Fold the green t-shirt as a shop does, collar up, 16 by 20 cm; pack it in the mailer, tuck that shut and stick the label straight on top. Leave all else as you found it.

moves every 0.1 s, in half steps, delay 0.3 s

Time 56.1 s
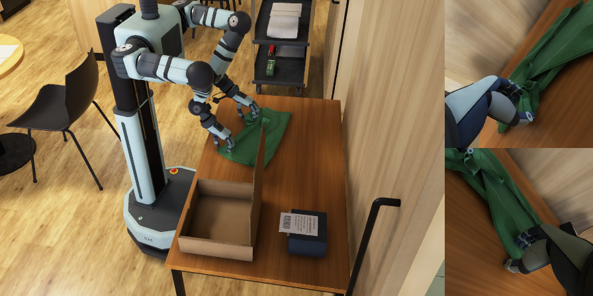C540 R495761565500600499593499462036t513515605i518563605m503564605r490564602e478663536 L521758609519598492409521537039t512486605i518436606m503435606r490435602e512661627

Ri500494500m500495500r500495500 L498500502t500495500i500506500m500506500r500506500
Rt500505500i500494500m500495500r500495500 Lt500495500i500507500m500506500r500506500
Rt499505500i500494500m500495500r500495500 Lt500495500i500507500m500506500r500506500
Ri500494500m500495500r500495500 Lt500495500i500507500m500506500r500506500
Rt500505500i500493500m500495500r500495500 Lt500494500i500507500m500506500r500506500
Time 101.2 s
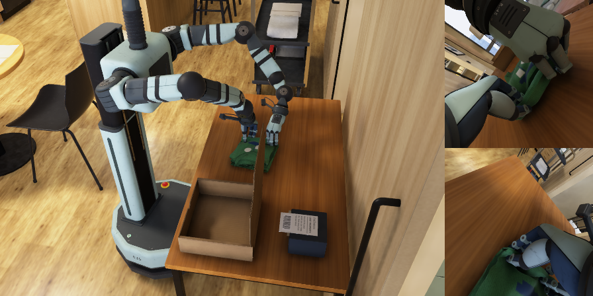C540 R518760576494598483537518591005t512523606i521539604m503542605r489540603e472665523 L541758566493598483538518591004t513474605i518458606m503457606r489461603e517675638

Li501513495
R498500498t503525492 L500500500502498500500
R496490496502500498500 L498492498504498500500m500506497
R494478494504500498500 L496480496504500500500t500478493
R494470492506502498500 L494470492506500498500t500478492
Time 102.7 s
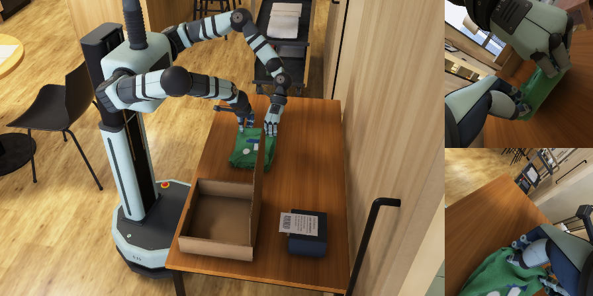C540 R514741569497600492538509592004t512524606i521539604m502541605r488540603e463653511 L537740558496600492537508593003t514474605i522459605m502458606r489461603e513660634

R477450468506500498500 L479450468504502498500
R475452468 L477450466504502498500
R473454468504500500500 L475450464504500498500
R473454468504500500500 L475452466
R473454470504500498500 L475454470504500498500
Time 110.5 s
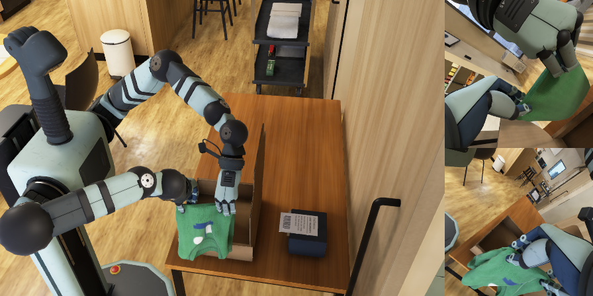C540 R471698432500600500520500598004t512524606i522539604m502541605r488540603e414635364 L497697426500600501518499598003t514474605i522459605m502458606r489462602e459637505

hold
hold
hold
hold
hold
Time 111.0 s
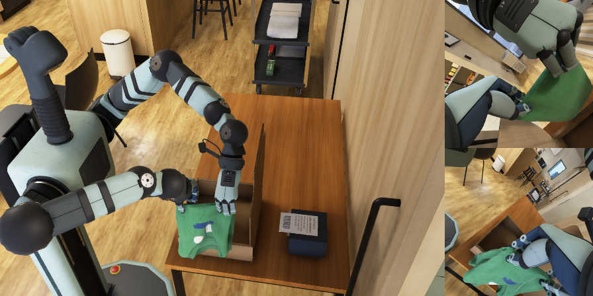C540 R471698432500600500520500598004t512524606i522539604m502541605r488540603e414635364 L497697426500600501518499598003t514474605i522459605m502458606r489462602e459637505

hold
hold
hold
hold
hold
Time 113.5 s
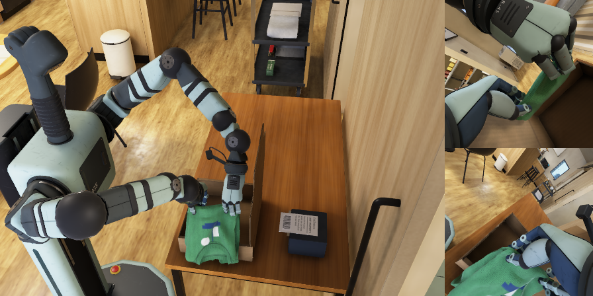C540 R476722451500600500517500599004t512524606i522539604m502541605r489540603e433641376 L500720446500600500516500599003t514474605i522459605m502458606r489462602e463641517

R503526532e528522526 L505526534
R505526532500500498500e526524524 L503524532
R505526530 L503524530
R502524526 L502522528
R502520524 L502520526
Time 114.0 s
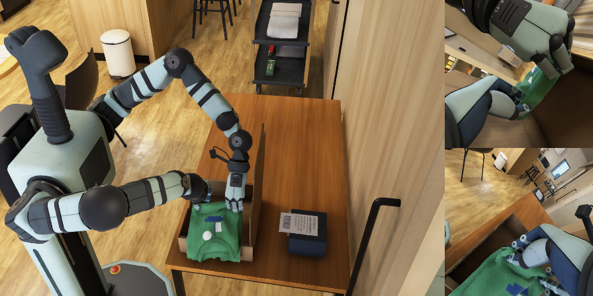C540 R478729461500600500517500599004t512524606i522539604m502541605r489540603e440646384 L502728455500600500516500599003t514474605i522459605m502458606r489462602e464644522

R500518524 L500520524
R500516520 L500518520
R500516516 L500514518
R500512514 L500510514
R500506508 L500506508
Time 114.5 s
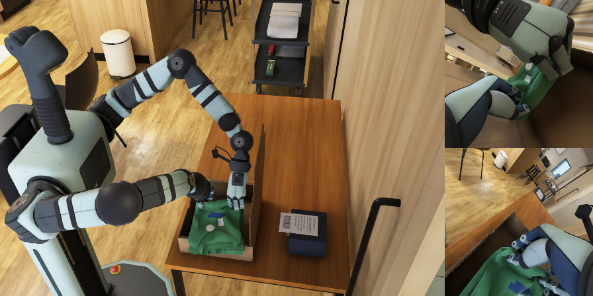C540 R479736468500600500517500599004t512524606i522539604m502541605r489540603e446650390 L503734463500600499517501599003t514474605i522459605m502458606r489462602e466647525

hold
hold
hold
hold
hold
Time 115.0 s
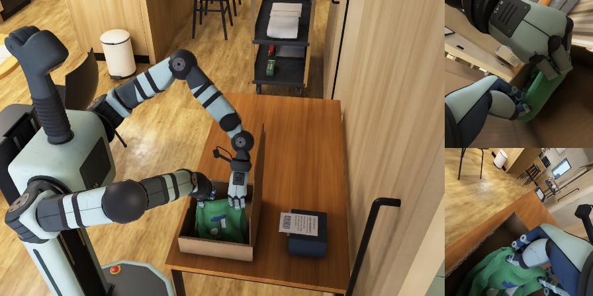C540 R480738471500600500517500599004t512524606i522539604m502541605r489540603e448652393 L504737465500600499516501599003t514474605i522459605m502458606r489462602e466648527

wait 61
R498502504 L498502504502502500500
R500508510 L500506510
R500512516 L500510516502500500500
R502512518 L500514520
R502516522502500500500 L500516522502500500500
R502518522 L502516524
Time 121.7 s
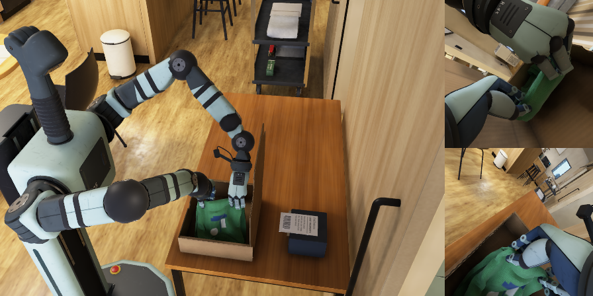C540 R480739472500600500517500599004t512524606i522539604m502541605r489540603e448653394 L504738467500600500517500599003t514474605i522459605m502458606r489462602e466648527

R504520522502500498500 L502518526504500500500
R502522524 L502522526
R502522526504500500500 L502522526504502500500
R502522526 L502522526
R502522524 L502522524e506520512
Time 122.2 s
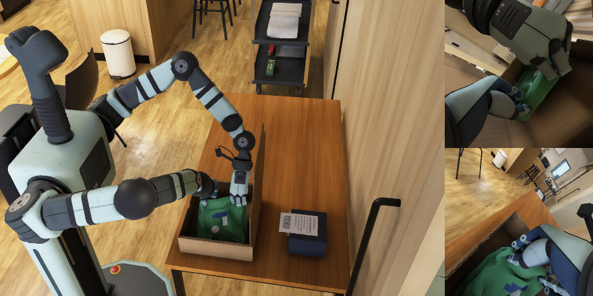C540 R481745479500600501517499599004t512524606i522539604m502541605r489540603e451657400 L506743473500600503517497599003t514474605i522459605m502458606r489462602e467650529

R502524522502500498500 L500522524502500500500e506520514
R500524522 L500522524
R500522520 L500522520502500498500
R500518518 L500520518
R500516516502500500500 L500516516
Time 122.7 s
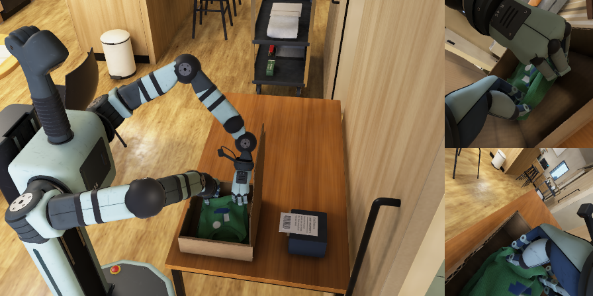C540 R482751486501600504517496599004t512524606i522539604m502541605r489540602e454663406 L507749481500600504518496598003t514474605i522460605m502458606r489462602e468654531

R500514512 L500514514502500500500
R498512508 L500510510
R498506504 L498504504
hold
hold
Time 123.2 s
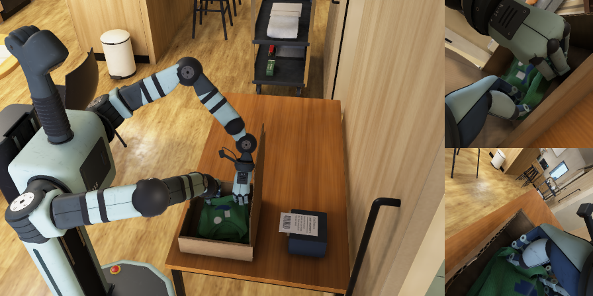C540 R483756491500600504517496599004t512524606i522539604m502541605r489540602e456668411 L508755485501600506517494598003t514474605i522460605m502458606r489462602e469657533

L498498500
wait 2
R500500500t502517495i496497499m501500499r500504500 L498502500t500485495i495504498m501500498r500495500
R500502500502500498500t501504498i497509501m501511500r499514501 Lt499497498i496492501m501489500r500489501
Rt500495499i497519501m501516500r500516500 L498502500t499507499i496483500m501485500r500481500
R498500500502502500500t501492499i498518499m501513499r500515500 L498500500t499510499i498483499m501487499r500486500
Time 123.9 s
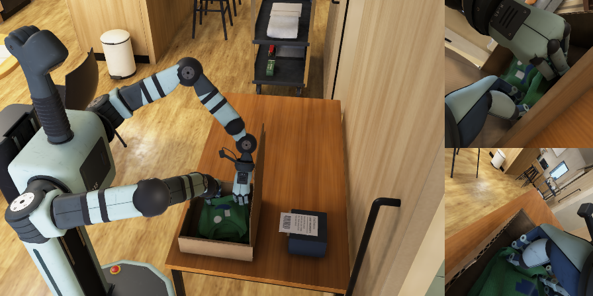C540 R483757491501600504517496599004t512524606i522539605m502541605r489540602e456669411 L508755486501600506517494598003t514474605i522459605m502458606r489461602e470658533

R498498500t501491500i498516499m501511500r501510499 L498498500t499510500i498484498m500489499r501493499
R498496502504500500500i499506500m501509500 L498496500502498498500t500504500i499493500m500494500r500494499
R498492502506500498500t500497500i500501500m500507500 L498492500504498498500t500502501i500499501m500497501
R498486500506500498500t499500500m500505500 L498486500506500498500t500500501r500496500
R498476500t500501500 L498478500t500499500
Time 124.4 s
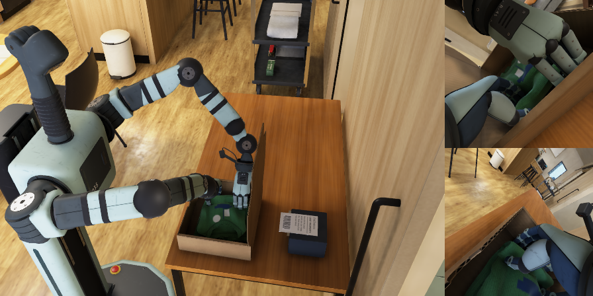C540 R483757492501600506517494598029t513518604i518561605m504558605r489559602e456670411 L508756486501600506517494598029t512482604i517439605m504441605r490444602e470658533

R498468500t500503500m500503500r500499500e498490490 L498470500502500500500
R498462500502500500500t501509499i500496500m500498500r500496500e496484488 L498462500502500500500
R498458498t501515497i500492499m500495500e494478490 L498456498
R496452496502500500500t501516496i499491498m500493499 L496450496502500500500
R496446494t499493501i500503500m500498500r500503500 L496446492
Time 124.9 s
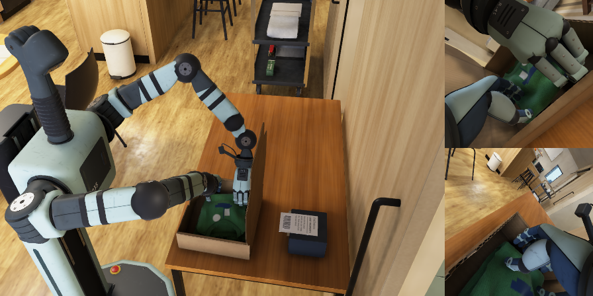C540 R484752492502600509517490598031t513519604i518560605m504565605r489560602e456668409 L508751487502600509517491598030t513482604i517440606m504439606r490439602e468654532

R494444490 L494444488
R492444484 L494444484
R492444482 L492444480
R490446480 L492446478
R490450478498500500500 L490450478
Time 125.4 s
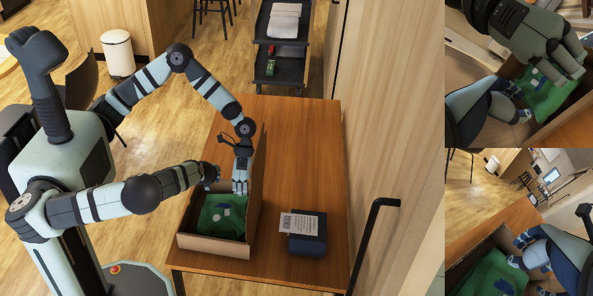C540 R483738491502599510517489598025t513521604i518559605m504560605r489560602e453660405 L507737485502599510517490598029t513481604i518440606m504439606r490439602e463645533

R488452476 L490452476
R488456476498498500500 L488456474
R488462474496500500500 L488462474
R490470476 L490468476
R490474480 L490474480
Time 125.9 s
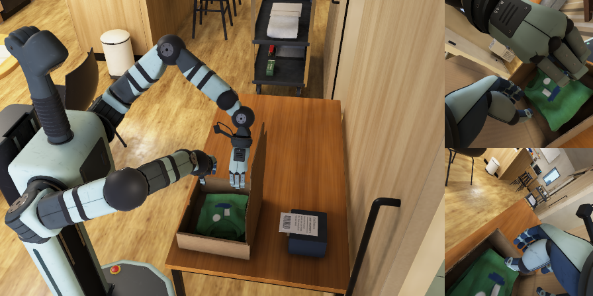C540 R480724485502600509517490598029t512518604i518560605m504560605r489561602e448649399 L505723480502599510517489598029t513481604i518440606m504439606r490439602e458638531

R494484488 L494486488
Re504506496
L498498498
R498500500
R496500498t500498500i500502500m500502500r501502500 L498498502t500502500i500499499m500499499r500499500
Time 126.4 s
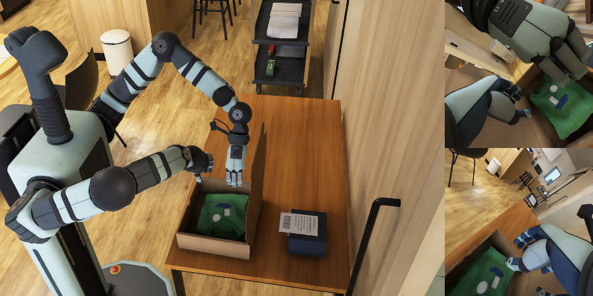C540 R479718480502600508517492598029t512518604i518560605m504560605r489561602e443644395 L503717475502599511517489598029t513481604i518440606m504439606r490439602e456634530

R498494486498498500500t500495500i500506500m500505500r501506500 L496492510498504498500t500505500i500495499m500496499r500495500
R500490474498496498500t500491500i500509500m500508500r500509500 L496488520496506496500t500508500i500492500m500492500r500492500
R499488468498496496500t500489500i500511500m500510500r500510500 L496486526496508496500t500510500i500489500m500490500r500489500
R499488464496496496500t500489500i500510500m500511500r500510500 L499484530496508496500t500511500i500489500m500489500r500489500
R501488460496496496500i500507500 L499482532496510494500m500492500
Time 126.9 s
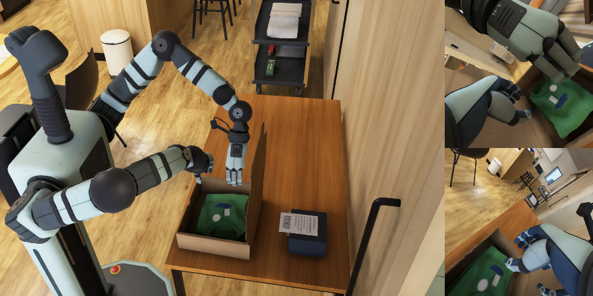C540 R479717479502600507516493598035t512516604i518564605m504564605r490564602e443644394 L503716477503600509518490598035t512484604i518437605m504437605r490437602e455634530

R501488458496496496500 L501484534496510494500t500505500
R503486456496494494500 L503482536496512494500
R503486454496494494500 L503482536496512494500
R503486452496494494500 L503482536496512494500
R505486452494494494500 L505482536494514492500
